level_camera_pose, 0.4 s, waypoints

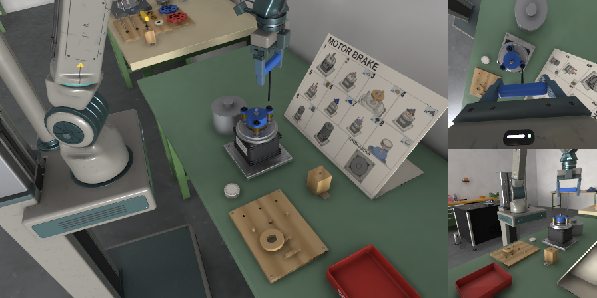R 81 452 742, -1 100 1, 56 0 83, 84. Base. Camera 737, -6 70 72, 100 8 0
R520613436499600501556500583084 B500500500

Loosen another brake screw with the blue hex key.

R516611436499600500600501510074
